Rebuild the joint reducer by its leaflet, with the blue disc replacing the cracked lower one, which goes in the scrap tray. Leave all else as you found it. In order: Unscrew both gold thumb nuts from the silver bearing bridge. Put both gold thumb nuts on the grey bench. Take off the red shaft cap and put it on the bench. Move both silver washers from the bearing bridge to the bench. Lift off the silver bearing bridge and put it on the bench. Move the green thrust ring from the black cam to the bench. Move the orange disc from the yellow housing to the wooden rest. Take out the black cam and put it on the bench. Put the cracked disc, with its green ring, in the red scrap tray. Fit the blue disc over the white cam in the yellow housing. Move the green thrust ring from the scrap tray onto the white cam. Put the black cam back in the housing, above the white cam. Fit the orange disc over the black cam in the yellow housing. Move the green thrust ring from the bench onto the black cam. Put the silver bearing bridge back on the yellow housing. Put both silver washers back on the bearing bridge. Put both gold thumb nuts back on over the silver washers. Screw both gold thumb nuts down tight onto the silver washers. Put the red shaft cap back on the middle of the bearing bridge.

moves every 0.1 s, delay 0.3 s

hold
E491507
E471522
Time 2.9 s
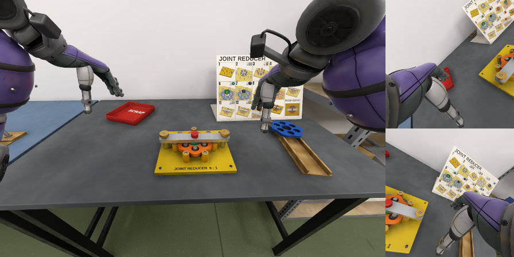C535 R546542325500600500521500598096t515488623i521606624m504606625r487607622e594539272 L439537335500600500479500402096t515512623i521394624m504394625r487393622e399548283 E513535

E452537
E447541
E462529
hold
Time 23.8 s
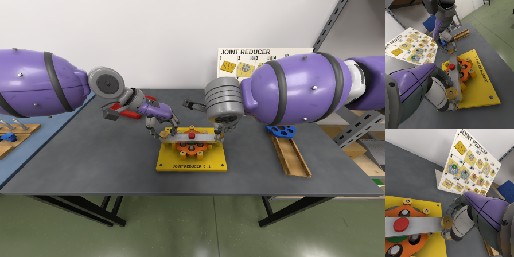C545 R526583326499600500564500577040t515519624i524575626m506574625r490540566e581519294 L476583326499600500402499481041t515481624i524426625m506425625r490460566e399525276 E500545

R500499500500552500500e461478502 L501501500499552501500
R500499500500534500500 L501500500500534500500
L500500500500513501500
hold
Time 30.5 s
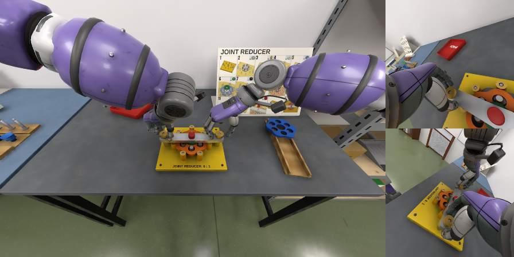C545 R525583326501600500401501515040t515519624i524575625m507574625r490540566e606524278 L476583325500600500566500425040t515481625i524426625m506425625r490459566e426501288 E500545

R499500499500538500500e501500500 L500500500500538499500
R499500500500541500500 L499501501500540499500
R500499501501543500500 L499500501500542499500
R499499501501542500500e482498517 L499500500500540500500e478501481
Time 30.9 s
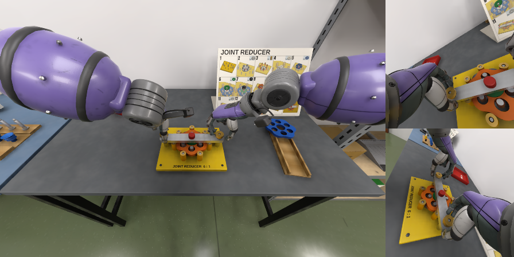C545 R525584326500600499425501567040t515519624i524575625m507574625r490540566e608520276 L476583325499600500513500401040t515481625i524426625m506425625r490459566e411506281 E500545

R499500501500542500500 L499500500499540500500
R500500501500539500500 L500500501499538499500
R500501500500535499500e472498521 L500500502500534499500e493505495
R500501500500532499500 L499499502500531499500e492518499
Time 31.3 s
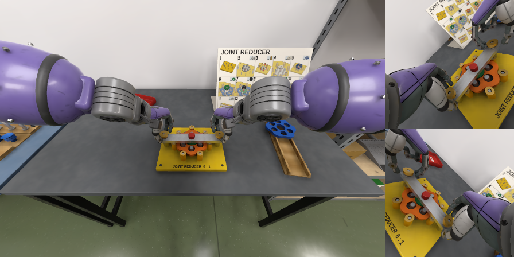C545 R525583326499600500478500597040t515519624i524575625m507574625r490540566e602520282 L476584325499600500454500411040t515481625i524426625m506425625r490459566e401506273 E500545

R500500500499532499500 L499500501500531500500e491531502
R500500500499535499500 L500501501500535500500e494540506
R500500500499539499500e466501518 L500501501500539500500e501544510
R500501500499543499500e462490516 L500500500500543500500e502525507
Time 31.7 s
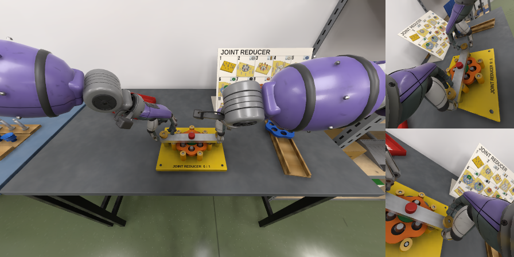C545 R525584326499600501528500596040t515519624i524575625m507574625r490540566e590520290 L476583325500600500417500445040t515481625i524426625m506425625r490459566e398513272 E500545

R500501500499548499500e457474512 L499500500500548500500e521523522
R500500499499553499500e452466508 L500500501500555500500
R500500500500556499500e454473505 L500502500499557500500
R500498501500552500500e466488504 L501500500500552500500
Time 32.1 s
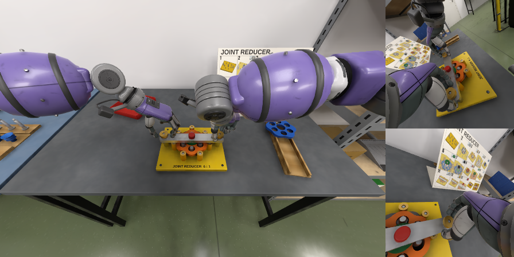C545 R525584326499600500577501564040t515519624i524575625m507574625r490540566e575515296 L476584325500600501400500499040t515481625i524426625m506425625r490459566e401527279 E500545

R500499500500532500500 L502500500500532501500
R500500499499510500500
hold
R499500499500500500500
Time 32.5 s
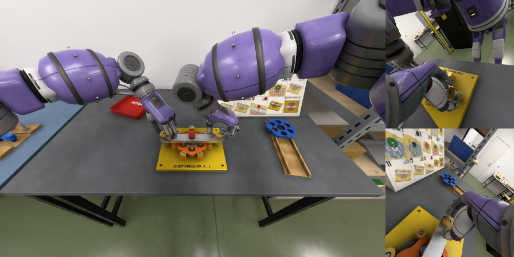C545 R525583326500600501600500494040t515519624i524575625m507574625r490540566e561509297 L476584325502600500427501569040t515481625i524426625m506425625r490459566e416530289 E500545

hold
hold
Rt500503500i500498500m500496500 Lt500496499i500502500m500503500
R501500500t500508500i500492500m500491500 L500500500500501500500t500490499i500508500m500508500
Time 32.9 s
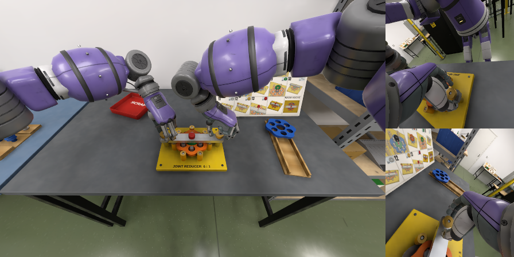C545 R525583326500600500600500490040t515519624i524575625m507574625r490540566e561509298 L476584325500600500430500571040t515481625i524426625m506425625r490459566e416530289 E500545

Rt500511500i500489500m500489500 Lt500489500i500511500m500511500
Rm500495500 Lt501487497i499505499m500505498r500500499
Rt500498500i500496500m500496500 Lt503470489i498512496m499511495r500500497
R500500500500496500500t501510497i499497499m500494497 L501500500500496500500t507453474i497520491m499519490
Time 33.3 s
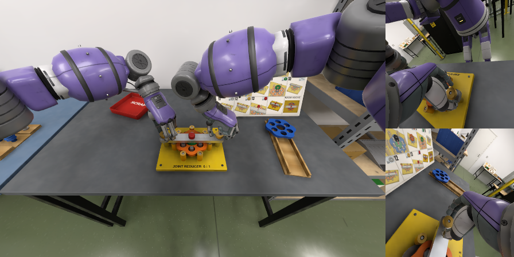C545 R525584326500600500600500490030t515524624i524570625m507568626r490540566e561509298 L476584325500600500430500572030t515475624i524431625m506430625r490459566e416530290 E500545

R500500500500477500500t503531488i498487495m499484492r500500498 L501500499500477500500t507451470i497524490m499521489r500500497
R500500500500456500500t506546477i497479491m498477488r500500497 L501499499500456500500t508450468i496527488m499524488r500500497e465494477
R500499500500446500500t505540481i497482493m499480490 L501499498500445500500i496528488
R501499500500446500500t505544477i496479491m501479489r500500497e531485487 L502499498500445499500t508452470i493525489m499523489r500499497
